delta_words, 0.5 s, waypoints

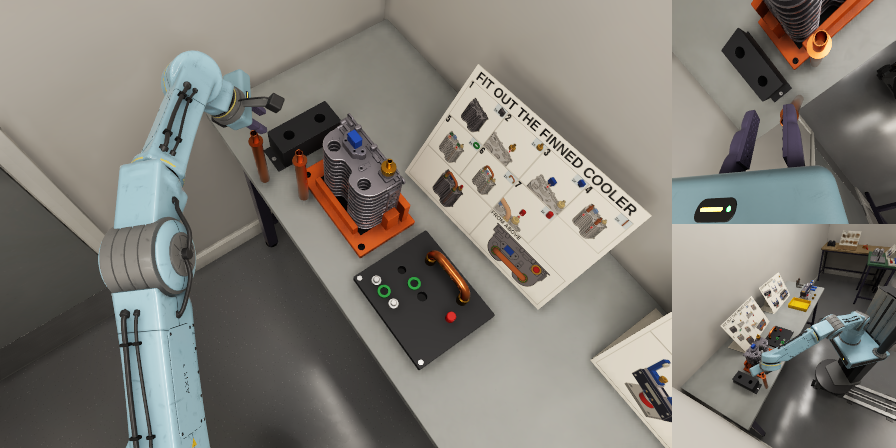R -145 856 599, 46 88 16, 10 13 -99, 29. Base. Camera 1081, 0 91 42, 100 0 0

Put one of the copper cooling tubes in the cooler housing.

R left 17 down 9 tipnear 7 ccw 13 tipright 3 B500500500
